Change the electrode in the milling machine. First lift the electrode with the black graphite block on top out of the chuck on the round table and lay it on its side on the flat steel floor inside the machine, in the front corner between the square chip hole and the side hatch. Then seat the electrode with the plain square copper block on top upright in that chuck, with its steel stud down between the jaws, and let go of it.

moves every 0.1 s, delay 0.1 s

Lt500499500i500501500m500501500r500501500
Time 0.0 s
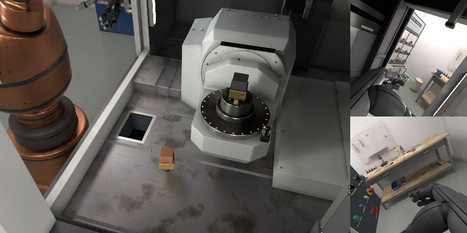C544 R302608403569529434428518433081t513490603i518589604m503590605r489590602e270527484 L447589438436519426424500565081t513510603i518411604m503411605r489410602e417521492

L505502500502498500500t500496501i500505501m500505500r500505500
L513505500506495500500t500495501i500506501r500505500
L521508500510493500500t500496501m500505500r500505500
L527511499513491501500t500491502i500504501m500501501
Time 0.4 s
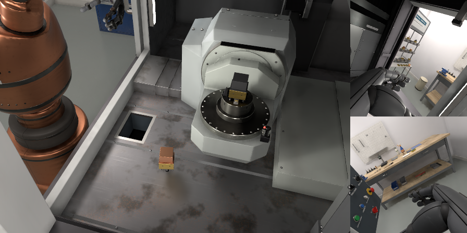C544 R302608403569529434428518433081t513490603i518589604m503590605r489590602e270527484 L451591438439523424421496561078t513506604i518417605m503415605r489415602e417520492

L530513499514489501500t500499500i500499500m500501500r500501500
L530513499514488501500i500499500
L530512499513488501500
L530512499512487501500
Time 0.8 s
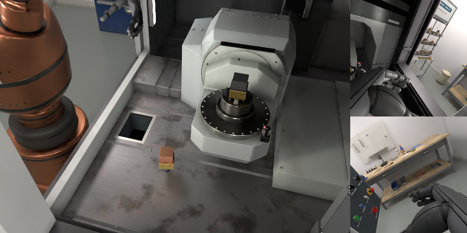C544 R302608403569529434428518433081t513490603i518589604m503590605r489590602e270527484 L465597438452538421413483545074t513504605i518417606m503417605r490416602e417520492

L529512499512486502500
L529512499512486502500
L528512498511486501500
L528512499510485501500
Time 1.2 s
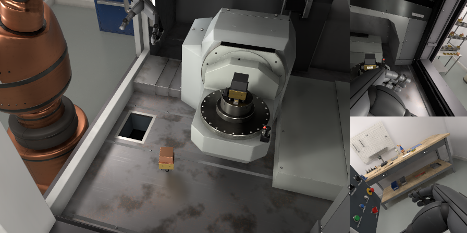C544 R302608403569529434428518433081t513490603i518589604m503590605r489590602e270527484 L478603437466551421406474523075t513505604i518417606m503417605r490416602e417521491

L527512499509485502500
L527511498509484502500
L526511499509484501500
L525511499508484500500
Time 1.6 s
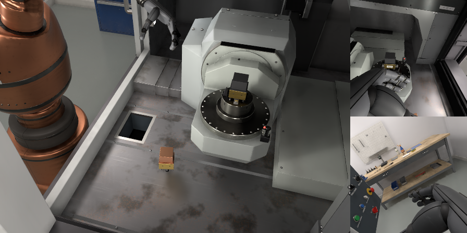C544 R302608403569529434428518433081t513490603i518589604m503590605r489590602e270527484 L491608436483561423405469496075t513505604i518417606m503417605r490416602e420523489

L524511498507484500500
L524510498506483500500
L522508498506484499500
L518508499505486499500
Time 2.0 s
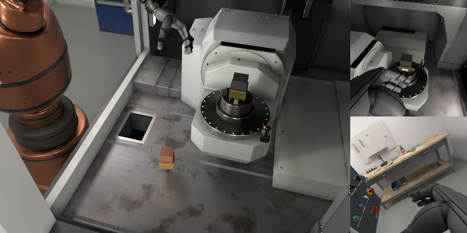C544 R302608403569529434428518433081t513490603i518589604m503590605r489590602e270527484 L502614436502569427409471470075t513505604i518417606m503417605r490416602e424526486

L515508499504488499500e502507481
L514507500504488498500e497508469
L513505497504488498500e494508466
L515504498504487497500
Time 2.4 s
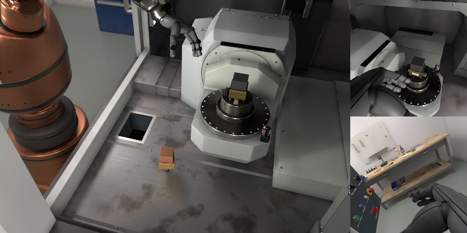C544 R302608403569529434428518433081t513490603i518589604m503590605r489590602e270527484 L509618436516573433416474451075t513505604i518417606m503417605r490416602e425529478

L517505499504486496500
L517507498504484496500
L517507498503483495500e496521466
L517507498503483494500e496524466
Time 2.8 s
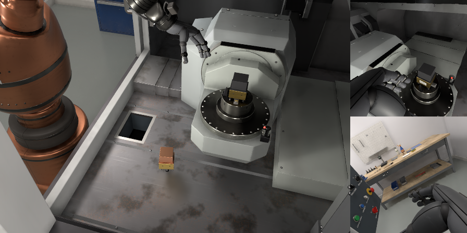C544 R302608403569529434428518433081t513490603i518589604m503590605r489590602e270527483 L517621435534575443429481433075t513505604i518417606m503417605r490416602e424535464

L515506497503484493500e497525469
L514506499503484493500e498526472
L513506499502484492500e499527475
L512506498502484492500e500528478
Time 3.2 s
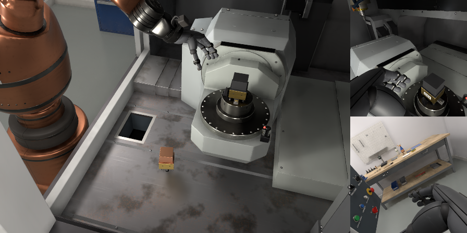C544 R302608403569529434428518433081t513490603i518589604m503590605r489590602e270527484 L524623435554573457446491416075t513505604i518417606m503417605r490416602e423546450

L511506498502484491500e501529480
L511506499502485491500e503530483
L509505499501487492500
L506504499500490494500
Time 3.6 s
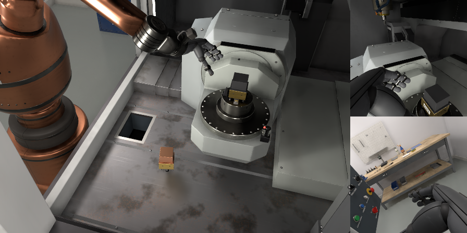C544 R302608403569529434428518433081t513490603i518589604m503590605r489590602e270527484 L530626435571566474466499406075t513505604i518417606m503417605r490416602e423558442

L503502500500495497500
hold
hold
hold
hold
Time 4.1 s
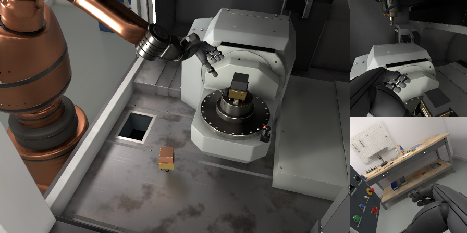C544 R302608403569529434428518433081t513490603i518589604m503590605r489590602e270527484 L531627435575563479473500404075t513505604i518417606m503417605r490416602e424564440

hold
L500499500
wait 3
L507505500
L515511499
L520516498500499500500
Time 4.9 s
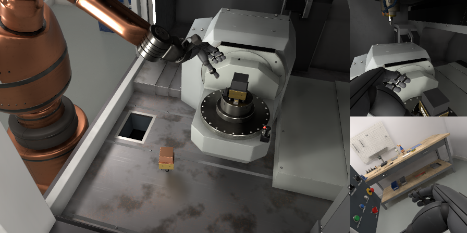C544 R302608403569529434428518433081t513490603i518589604m503590605r489590602e270527484 L533628434575563479473500404075t513505604i518417606m503417605r490416602e426565440

L521517497
L522518497
L521517497
L519515498
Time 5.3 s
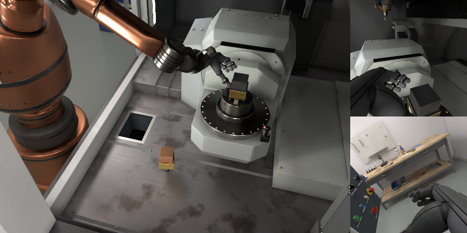C544 R302608403569529434428518433081t513490603i518589604m503590605r489590602e270527484 L543636433575563480474500404075t513505604i518417606m503417605r490416602e434576443

L515512499500500500500
L509507500
hold
hold
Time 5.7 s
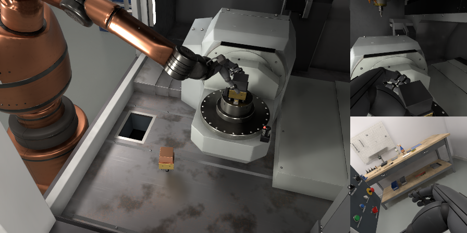C544 R303608403569529434428518433081t513490603i518589604m503590605r489590602e270527484 L548640432575563480474500403075t513505604i518417606m503417605r490416602e441587448

hold
Lt500494500i500504500m500505500r500505500
hold
Li500504500m500505500r500505500
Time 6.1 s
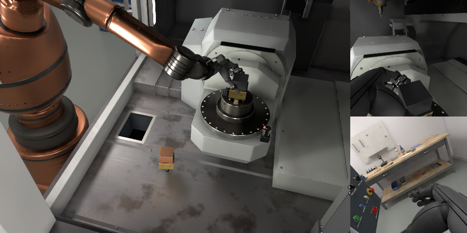C544 R302608403569529434428518433081t513490603i518589604m503590605r489590602e270527484 L548640432575563480474500404069t513501605i518420606m503419605r490419602e441587448

Lt500495500i500503500m500505500r500505500
Lt500495500i500503500m500505500r500505500
Lt500495500i500503500m500505500r500505500
Lt500495500i500503500m500505500r500505500
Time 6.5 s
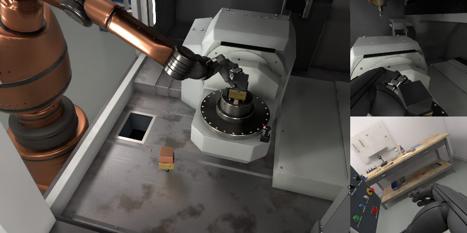C544 R302608403569529434428518433081t513490603i518589604m503590605r489590602e270527484 L548640432575563480474500404058t513495604i518424606m503425605r490425602e441587448

Lt500495500i500503500m500505500r500499500
Lt500496500i500503500m500505500r500499500
Lt500496500i500503500m500501500
Lt500496500i500504500m500499500
Lt500496500
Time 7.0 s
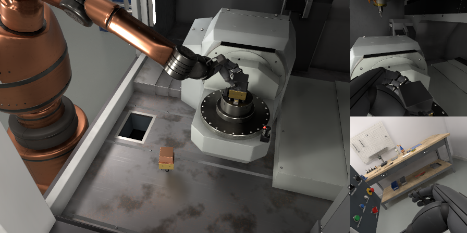C544 R302608403569529434428518433081t513490603i518589604m503590605r489590602e270527484 L548640433575563480474500404048t513489604i518428606m504429605r490425602e441587448

Lt500496500i500499500
Lt500497500
Lt500497500
Lt500497500i500499500
Lt500497500
Lt499497500i500499500
hold
Lt500491498i500506500m500504499r500502500
Lt502479494i500513499m500508499r500504500
Lt503469488i500519498m500511498r500506500
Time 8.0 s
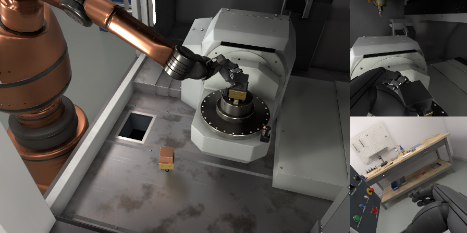C544 R302608403569529434428518433081t513490603i518589604m503590605r489590602e270527484 L548640432575563479474500404040t513481604i518428606m503428605r490425602e441587448

Lr500506500
L500498500t503469488i499519497m500512498r500506500
L500492500
L500484500
L500477500r500506500
L499473501
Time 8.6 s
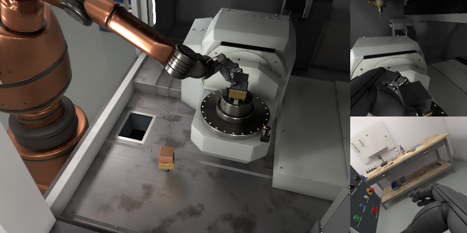C544 R303608403569530434428518433081t513490603i518589604m503590605r489590602e270527484 L548638432574564480474500404038t512480604i517430605m503429605r489426602e441586448

L497470501
L498468500
L499471500
L499476501t506469487
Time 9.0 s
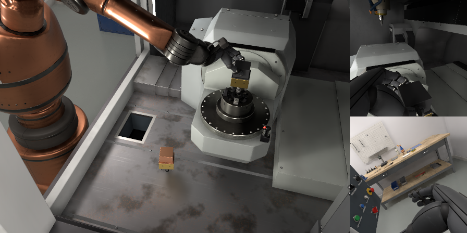C544 R303608403569529434428518433081t513490603i518589604m503590605r489590602e270527484 L548627432575563479474500404038t512480604i517430605m503429605r489427602e439577448

L499485501
hold
hold
hold
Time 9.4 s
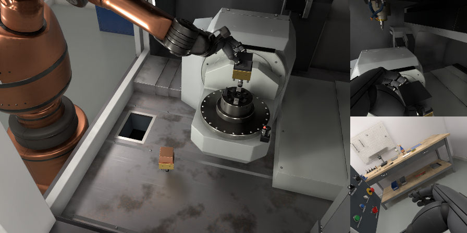C544 R303608403569529434428518433081t513490603i518589604m503590605r489590602e270527484 L548621432575563479474500404038t513480604i517429605m503430605r489427602e439574449

Le503498502
Le505497506
Le506496508
R499499501 Le506495508
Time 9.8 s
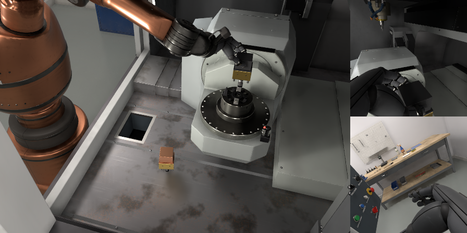C544 R303608403569529434428518433081t513490603i518589604m503590605r489590602e270527484 L548621432575563480474500403038t513480604i516429605m503430605r489427602e440574450

Le507495508
L498497500e507497508
Lt503469487e506498507
L494497500500502499500e503488507
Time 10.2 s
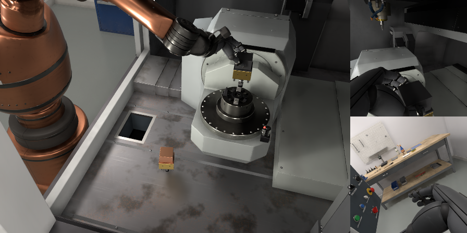C544 R303608403569529434428518433081t513490603i518589604m503590605r489590602e270527484 L548621432575563480474500403038t513480604i516429605m503430605r489427602e443572454

L484498498500506499500e496472505
L471500495501511500500
L459501495502515500500
L453502496502517500500
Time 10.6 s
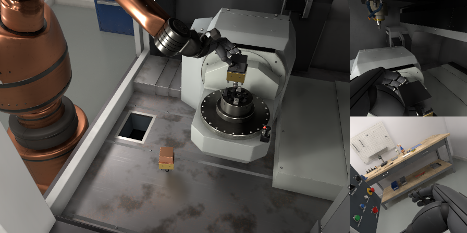C544 R303608403569530434428518433081t513490603i518589604m503590605r489590602e270527484 L542622431573563474465501406038t513480604i516429605m502429605r490427602e440562456

L451504495502517501500
L452505495502518501500
L454507495501518500500
L456509495501518500500
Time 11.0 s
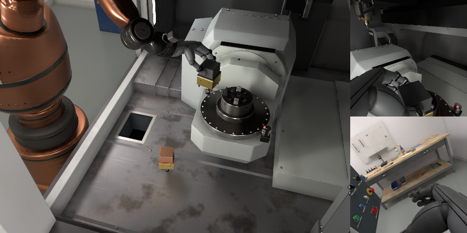C544 R303608403569529434428518433081t513490603i518589604m503590605r489590602e270527484 L521625428563564457442503419038t513480604i516429605m502429605r490428602e430545458

L459510495502518500500
L462512495502518500500
L464515495502518500500
L465518496502519500500
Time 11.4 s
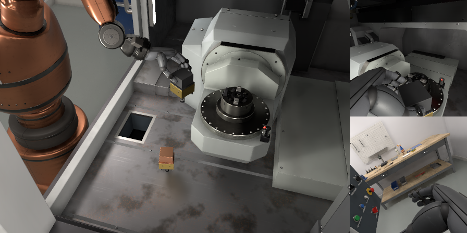C544 R303608403569529434428518433081t513490603i518589604m503590605r489590602e270527484 L502631425550566443422505437038t513480604i516429605m502429605r490428602e427540461

L467520496502519501500
L470522496501518501500
L471524497501518500500
L473526497501518500500
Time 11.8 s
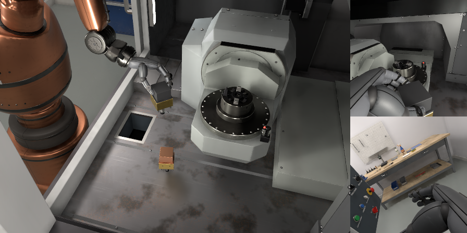C544 R303608403569529434428518433081t513490603i518589604m503590605r489590602e270527484 L488641422532568434408506462038t512480604i516429605m502429605r490428602e429542461

L476528497502518500500
L478530498502518500500i501519497m502512497r499504500
L480531498501519500500
L480532498501518500500
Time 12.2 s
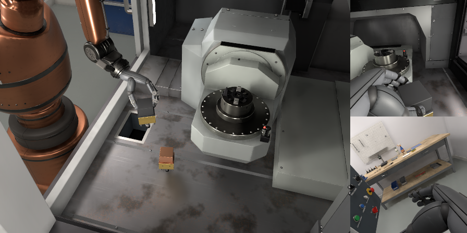C544 R303608403569529434428518433081t513490603i518589604m503590605r489590602e270527484 L476655420513570430401507489038t512480604i516430605m503429605r490428602e435552458

L480533498502518500500
L481535498502517500500
L483538499501515500500
L487539499501512500500
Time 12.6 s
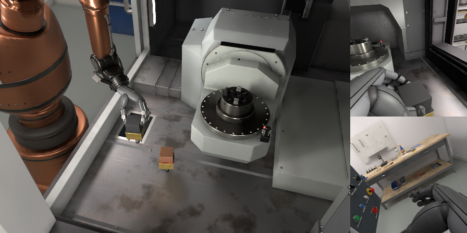C544 R303608403569529434428518433081t513490603i518589604m503590605r489590602e270527484 L467671419493572431402506516038t512480604i517430605m504430605r489429602e441566455

L491538500501508500500
L494536501500505500500
L496534501
L499528500500501500500
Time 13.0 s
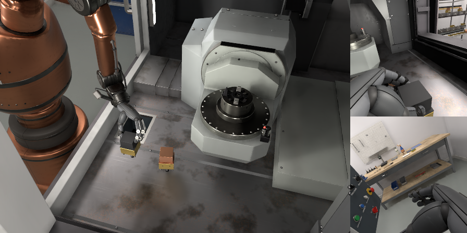C544 R303608403569530434428518433081t513490603i518589604m503590605r489590602e270527484 L463689418483573433405506530038t512480604i517430605m504430605r489429602e444584453

L500522501
L500513502
hold
L500498501
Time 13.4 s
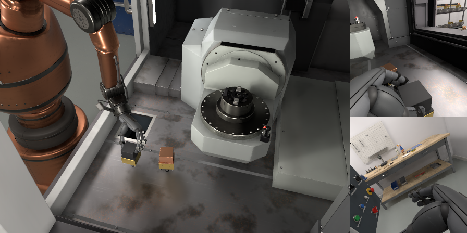C544 R303608403569530434428518433081t513490603i518589604m503590605r489590602e270527484 L462700418482573434405505531038t512480604i517430605m504430605r489429602e444595453

hold
hold
hold
L498499497505500498500
L497501493511499497500
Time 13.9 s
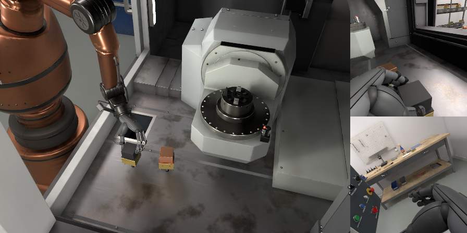C544 R303608403569529434428518433081t513490603i518589604m503590605r489590602e270527484 L462701418482573434405505531038t512480604i517430605m504430605r489429602e444596453

L497503490514499496500
L497503488517500495500
L496502486518500494500
L495502487518500494500
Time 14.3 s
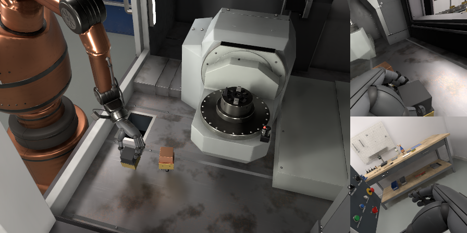C544 R303608403569529434428518433081t513490603i518589604m503590605r489590602e270527484 L461703414487585450405504531038t513480604i517430605m504430605r489429602e438591445

L495503487518500495500
L496504487518500495500
L496507487518500494500
L496508487518499494500
